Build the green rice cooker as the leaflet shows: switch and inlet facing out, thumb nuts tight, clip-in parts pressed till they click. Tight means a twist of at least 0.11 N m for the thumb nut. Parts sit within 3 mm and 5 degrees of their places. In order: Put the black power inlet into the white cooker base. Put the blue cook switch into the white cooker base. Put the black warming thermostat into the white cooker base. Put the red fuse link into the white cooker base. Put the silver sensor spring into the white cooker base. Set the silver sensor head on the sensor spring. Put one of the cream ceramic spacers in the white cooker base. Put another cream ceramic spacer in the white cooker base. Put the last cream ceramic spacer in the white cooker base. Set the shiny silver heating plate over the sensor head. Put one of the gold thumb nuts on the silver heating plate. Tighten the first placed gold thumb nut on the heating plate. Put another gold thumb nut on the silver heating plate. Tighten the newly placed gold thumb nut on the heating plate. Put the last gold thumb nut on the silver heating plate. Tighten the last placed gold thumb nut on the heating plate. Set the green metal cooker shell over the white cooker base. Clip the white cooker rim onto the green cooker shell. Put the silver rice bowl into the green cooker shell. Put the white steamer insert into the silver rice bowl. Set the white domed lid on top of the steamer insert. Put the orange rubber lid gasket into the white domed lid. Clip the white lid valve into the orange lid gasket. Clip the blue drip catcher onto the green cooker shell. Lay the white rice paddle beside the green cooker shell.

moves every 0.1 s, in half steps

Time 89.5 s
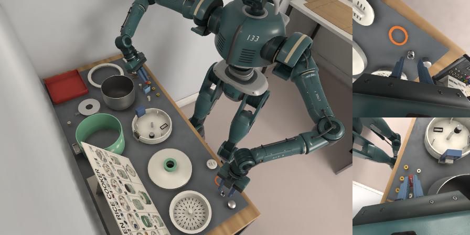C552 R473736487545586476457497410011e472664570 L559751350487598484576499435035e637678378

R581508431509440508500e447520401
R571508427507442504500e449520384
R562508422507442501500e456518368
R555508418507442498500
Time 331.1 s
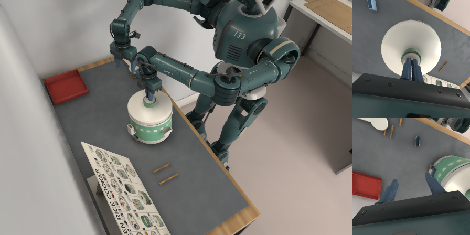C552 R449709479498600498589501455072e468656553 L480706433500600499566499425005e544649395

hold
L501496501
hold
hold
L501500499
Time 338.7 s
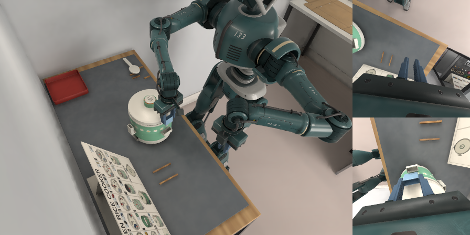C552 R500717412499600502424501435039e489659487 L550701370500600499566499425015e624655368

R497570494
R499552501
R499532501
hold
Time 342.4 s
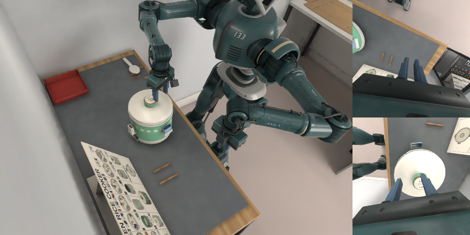C552 R490700435498600501438499422049e476652506 L550701370500600500566500425015e624656368

R450496623501470499500
R447530623503472500500
R450554618503472500500
R451568613501474499500
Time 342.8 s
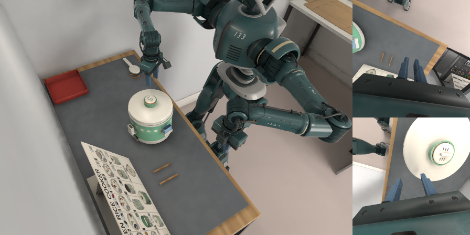C552 R480707460498600501455500411049e468655531 L550701370500600500566500425015e624656368

R454572610501474499500e494534618
R458578603501476501500e502530606
R463578592501478501500
R470568576501482499500
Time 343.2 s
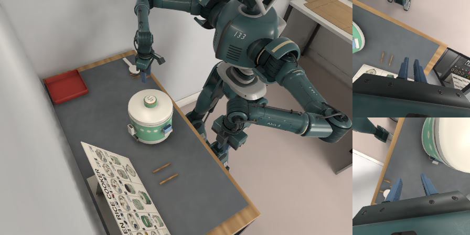C552 R472722481498600500470500404049e469662554 L550701370500600500566500425015e624655368

R476552557501488499500
R487530532500494500500
R496510513
hold
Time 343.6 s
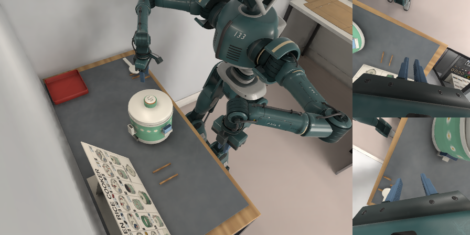C552 R470728487498600500475500403049e471665562 L550701370500600500566499425015e624655368

hold
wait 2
B500500497
B500501489
B499501477
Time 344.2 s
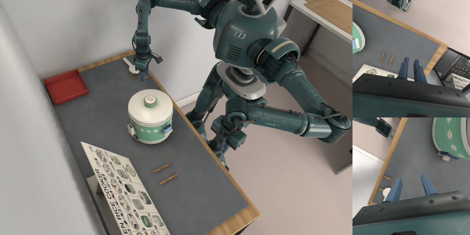C552 R469727488498600500473500404049e471665563 L548701371500600500565499424015e623655367

B498502464
B498503453
R500500500 B498503443
B497504434
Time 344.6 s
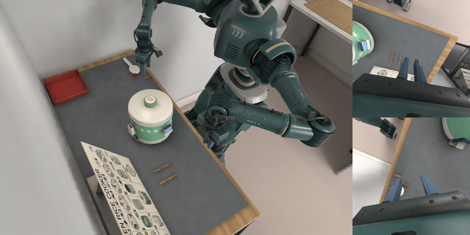C552 R470727502498600501461500408049e482665576 L533701376500600500555499416015e607655363

B497504427
B497505423
R500500500 B497504420
B497505419
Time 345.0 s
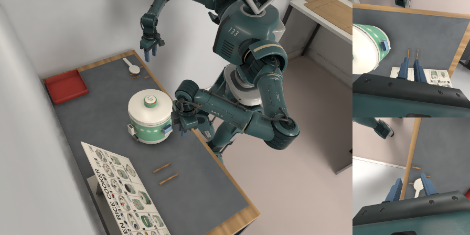C552 R476727526498600501442500419049e503665596 L510701389500600500535499406015e579655360

B497504421
B497504425
B497504430
B497504437
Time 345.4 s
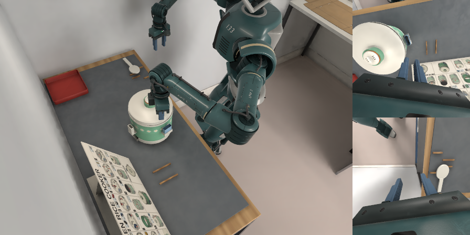C552 R487728549499600501425500433049e529665611 L490701408500600499514499401015e551655364

B498503447
B498502457
B499502469
B499501481
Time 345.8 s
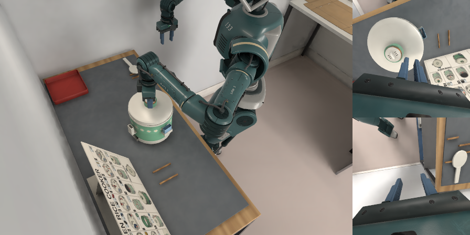C552 R496728561499600501417500444049e546665617 L480701421500600499501499400015e535655369

hold
hold
hold
hold
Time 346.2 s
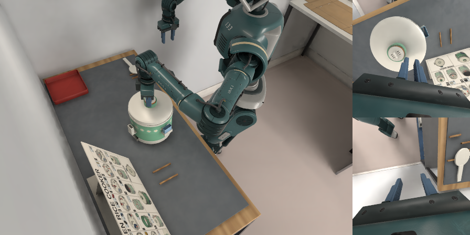C552 R496727562499600502417500445049e547665617 L479701422500600499500499400015e533655370

hold
L494498521503520503521
L486494542507540507500
L481494561509556511500
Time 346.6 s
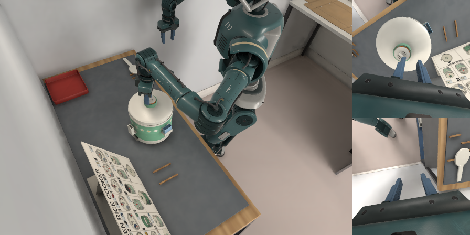C552 R496727562499600502417500445049e547665617 L477700427497600503481502402034e531655371

L477494572510564512500
L474502574510570515500
L473512576511570518500
L473522576508570521500e467498524
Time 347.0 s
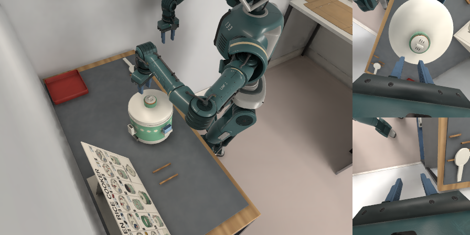C552 R496727562499600502417500445049e547665617 L472701444490599513436504423036e524655375

L474530574506568522500
L474532574505568524500
L476532576504568525500
L476532576502566527500
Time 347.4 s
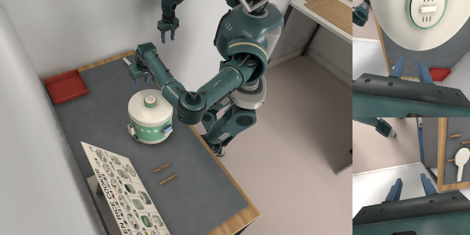C552 R497727562499600502417500445049e547665617 L467708460482596523407492463036e517656381

L476532576501566528500
L476532576498566531500
L476532576497566533500e466512534
L476532573497564533500e466512539
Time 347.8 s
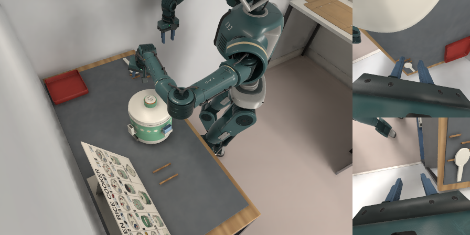C552 R496727562499600502417500445049e547665617 L463714476475591533405471509036e509659389

L476532573497562535500e467514538
L476534573496562537500e472518539
L473530573494562538500
L476532573493560540500
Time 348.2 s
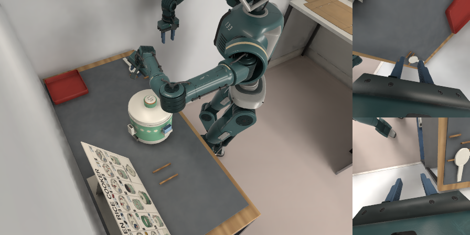C552 R497727562499600502417500445049e547665617 L458721492469585542429449549036e503662397

L476532573490558543500
L476532573489556544500
L474530574489556544500
L474532572487554546500
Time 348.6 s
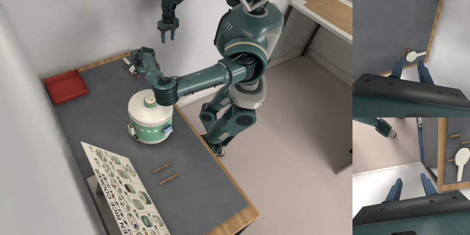C552 R497727562499600502417500445049e547665617 L454728508462578551473438574036e497667408

L474532572486554547500
L476532573485552549500
L476530573483550550500
L476530573485548551500
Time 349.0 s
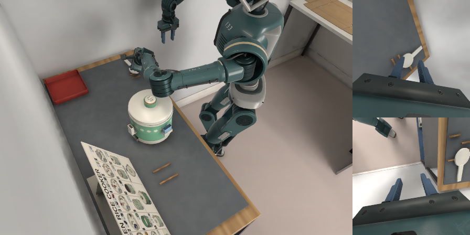C552 R497727562499600502417500445049e547665617 L449735523457569558524447581036e493670421

L476530573483546553500
L474532574481544553500
L474530574479542554500
L477532569481540553500
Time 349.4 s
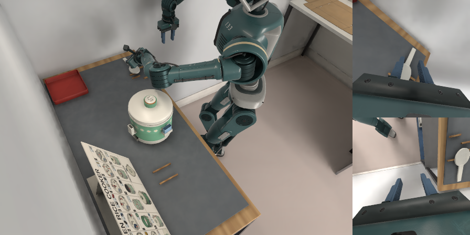C552 R497727562499600502417500445049e547665617 L445742538452560564565475572036e492675436

L479536560483536550500
L483544547487526540500
L487546532491516527500
L492532514495508514500
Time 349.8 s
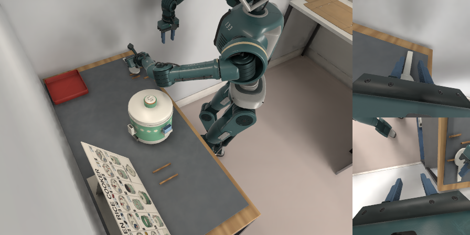C552 R496727562499600502417500445049e547665617 L442751547450553568580499560036e495685448

L494512503
hold
hold
L496510499500500500500
L493522496
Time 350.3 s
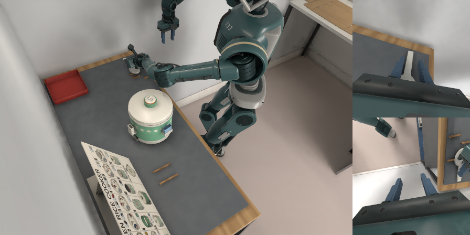C552 R497727562499600502417500445049e547665617 L441752547450553568580500559036e496687449

L494530497499502501500
L497530500
L499520501500500500500
L500508500
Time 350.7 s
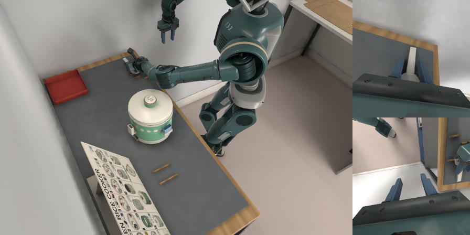C552 R497727562499600502417500445049e547665617 L440757547450553569581501559036e498691451

hold
hold
L500500500500500500464
hold
